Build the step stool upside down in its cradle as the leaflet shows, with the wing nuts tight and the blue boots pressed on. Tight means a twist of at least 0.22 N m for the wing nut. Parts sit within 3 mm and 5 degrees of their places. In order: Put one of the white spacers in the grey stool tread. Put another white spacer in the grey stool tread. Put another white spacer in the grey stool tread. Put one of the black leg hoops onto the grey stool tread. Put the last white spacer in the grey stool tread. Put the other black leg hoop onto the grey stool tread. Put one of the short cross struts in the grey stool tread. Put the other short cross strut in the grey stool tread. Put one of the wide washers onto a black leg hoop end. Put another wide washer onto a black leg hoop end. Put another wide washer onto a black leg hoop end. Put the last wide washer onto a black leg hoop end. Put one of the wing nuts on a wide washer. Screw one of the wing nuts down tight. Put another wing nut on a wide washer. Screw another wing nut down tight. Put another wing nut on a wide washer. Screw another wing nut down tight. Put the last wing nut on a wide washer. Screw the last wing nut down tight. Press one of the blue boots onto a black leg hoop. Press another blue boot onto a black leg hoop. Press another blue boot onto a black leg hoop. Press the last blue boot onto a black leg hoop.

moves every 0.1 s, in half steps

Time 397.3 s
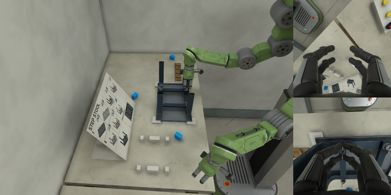C545 R558735505501600503492503400000t518495646i518509646m482507646r482493646e635675492 L553718348488599511428498431037t518526646i518473646m482474646r482527646e626673375

R504510502
R504508502
R502506502
R502504502
hold
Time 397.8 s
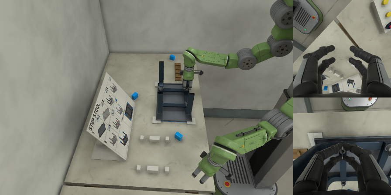C545 R559737505501600503492503400000t518495646i518508646m482507646r482493646e635676492 L553718349488599511428498431037t518526646i518473646m482474646r482527646e626673375

R502498500
R504496500
hold
hold
hold
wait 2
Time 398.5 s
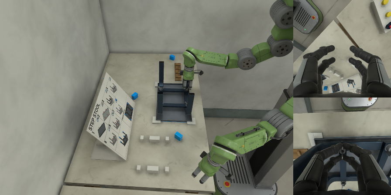C545 R559737505501600503492503400000t518495646i518508646m482507646r482493646e635676492 L553718349488599511428498431037t518526646i518473646m482474646r482527646e626673375

R504500502500502500500
R504504500500512500500
R504508500500532502500
R504510500500552500500
R504508500500566500500
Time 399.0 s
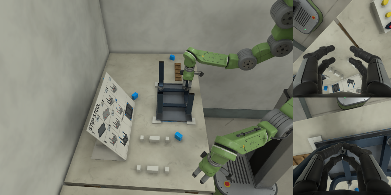C545 R559737505501600503471503404000t518495646i518508646m482507646r482493646e635677492 L553718348488599511428498431037t518526646i518473646m482474646r482527646e626673375

R504508500500570500500
R504506500500572500500i500482492m500483491
R504506500498562500500
R504506500498534500500
hold
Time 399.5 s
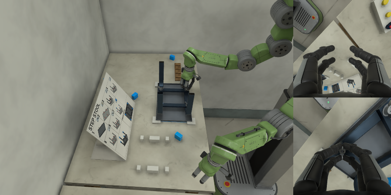C545 R560737505502600501426502432000t518495646i518508646m482507646r482493646e635679492 L553718348488599511428498431037t518526646i518473646m482474646r482527646e625673375

hold
Rt500510495i500485493m500485493r500513494
R504504500t500504498i500493497m500494497r500506497
Rt500499500i500501500m500501500r500499500
Rt500499500m500501500
R502498496t500499500i500502500m500501500r500499500
R495488492t500498500i500502500m500502500r500498500
R491480491t500495500i500504500m500504500r500496500
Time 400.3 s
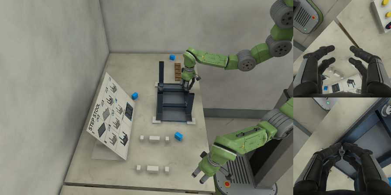C545 R560737504503600501426503433004t518491647i518511646m482509646r482489647e635679492 L553718349488599511428498431037t518526646i518473646m482474646r482527646e625673375

R487478489t500489499i500510500m500510500r500490499
R483480489t500483498i500514500m500515500r500484499
R481486491t500479497i500518500m500518500r500479498
R482494495t500482499i500519500m500519500r500479499
R482498495t500486500i500519500m500519500r500484500
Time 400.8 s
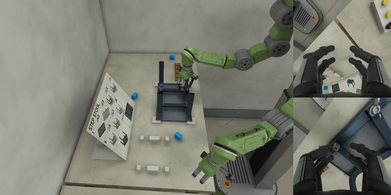C545 R555733502502600501426503433049t518466645i518531646m482529646r482466646e631677492 L553718348488599511428498431037t518526646i518473646m482474646r482527646e625673375

R482498495500500500500t500487501i500518500m500519500r500486501
R481498493t500486501i500518500m500519500r500486501
R483500491t500484501i500518500m500519500r500484500
R487500489t500486500i500519500m500518500r500483500
R491500493t500487500i500514500m500514500r500486500
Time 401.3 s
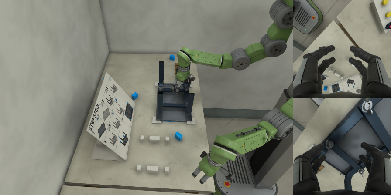C545 R550733500503600501426503433100t518443647i518559647m482558647r482442647e626676492 L553718348488599511428498431037t518526646i518473646m482474646r482527646e626673375

R498498498500500500500t500490500i500507500m500507500r500492500
R502498500m500503500
Rt500498500
Rt500501500
Ri500498500m500497500r500503500
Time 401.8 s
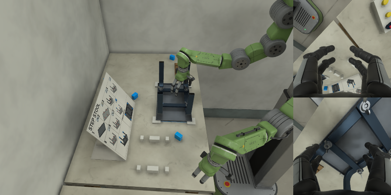C545 R549733499503600501426503433116t518434647i518566647m482566647r482434647e625675492 L553718348488599511428498431037t518526646i518473646m482474646r482527646e626673375

Ri500492502m500492502r500508502
Ri500492502m500492502r500508502
Ri500492502m500492502r500508502
Ri500492501m500492501r500508501
Ri500492501m500492501r500508501
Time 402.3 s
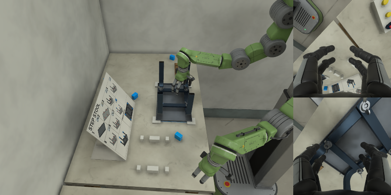C545 R549733499503600501426503433104t518435647i518555649m482554649r482446649e625675492 L553718348488599511428498431037t518526646i518473646m482474646r482527646e626673375

Ri500492501m500492501r500508501
Ri500492501m500492501r500508501
Ri500492501m500492501r500508501
Ri500492500m500492500r500508500
Ri500494500m500493500r500506500
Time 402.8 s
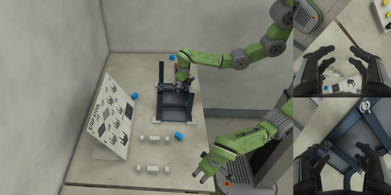C545 R549733499503600501426503433092t518434647i518543650m482543650r482458650e625675492 L553718348488599511428498431037t518526646i518473646m482474646r482527646e626673375

Ri500495500r500505500
Ri500496499m500496499r500504499
R502500502
R502508502i500498499m500497499r500502499
R502516502i500497499m500497499r500502499
R504520500i500497499m500497499r500503499
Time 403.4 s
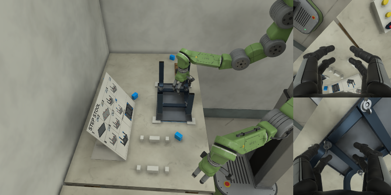C545 R549735499503600501426503433087t518434647i518538649m482537649r482463649e625676492 L553718348488599511428498431037t518526646i518473646m482474646r482527646e626673375

R504520496i500497499m500497499
R501512482i500497499m500497499r500503499
R495502466i500497499
R483498463m500498499r500502499
R472496472i500498499m500498499r500502499
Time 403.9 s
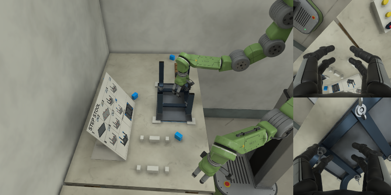C545 R548738494503600501426503433085t518432646i518533647m482533647r482467647e624676490 L553718349488599511428498431037t518526646i518473646m482474646r482527646e626673375

R465498489i500498499r500502499
R462498505
R468498523
R477496536
R495498541t500501500
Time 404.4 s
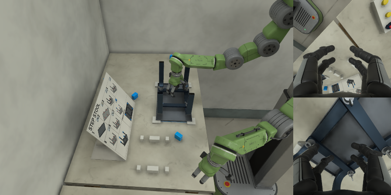C545 R539738496503600501426503433080t519435647i518531647m482531647r482469647e615673491 L553718348488599511428499431037t518526646i518473646m482474646r482527646e626673375

R511500539
R531502532
R540500521
R544500502
R541500487
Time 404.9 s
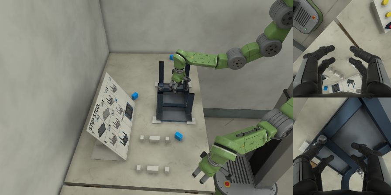C545 R545738502503600501426503433077t518438647i518531647m482531647r482469647e622675493 L553718348488599511428498431037t518526646i518473646m482474646r482527646e626673375

R530500470
R515498459
R497498458
R481498465
R468500480
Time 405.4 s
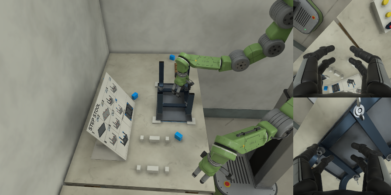C545 R547738493503600501426503433083t518432646i518531647m482531647r482469647e623676490 L553718349488599511428498431037t518526646i518473646m482474646r482527646e626673375

R461500495
R461498515
R468498531
R485498539
R503500542
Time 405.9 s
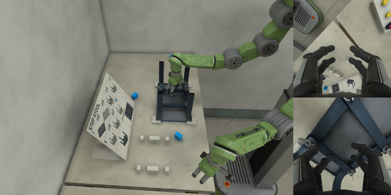C545 R539738497503600501426503433080t519435647i518531647m482531647r482469647e615673491 L553718348488599511428499431037t518526646i518473646m482474646r482527646e626673375

R523502536
R536502525
R543500509
R544500495
R534500479
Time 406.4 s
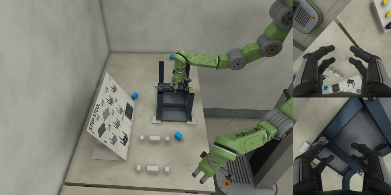C545 R546738501502600501426503433078t518437647i518531647m482531647r482469647e623676492 L553718349488599511428498431037t518526646i518473646m482474646r482527646e626673375

R521500466
R505500459
R491502461
R474502470
R461502483
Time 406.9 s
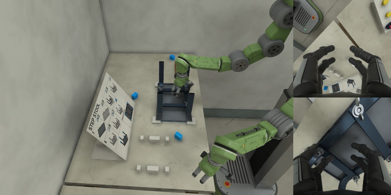C545 R546739493503600502426503433084t519431646i518531647m482531647r482469647e622677490 L553718349488599511428498431037t518526646i518473646m482474646r482527646e626673375

R458500501
R465500519
R481498536
R496498544
R513496543
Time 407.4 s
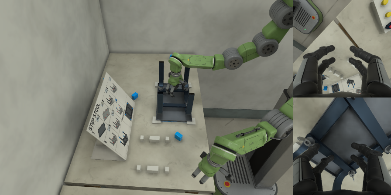C545 R539739497503600501426503433079t519436647i518531647m482531647r482469647e615673492 L553718348488599511428499431037t518526646i518473646m482474646r482527646e626673375

R529496534e521500510
R540498519
R543498505
R539498487
R532498471
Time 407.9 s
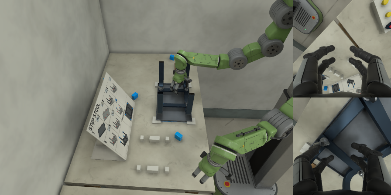C545 R547738501502600501426503433078t518436647i518531647m482531647r482469647e624676492 L553718349488599511428498431037t518526646i518473646m482474646r482527646e626673375

R515500463
R495502458
R479500464
R468498474
R463498495
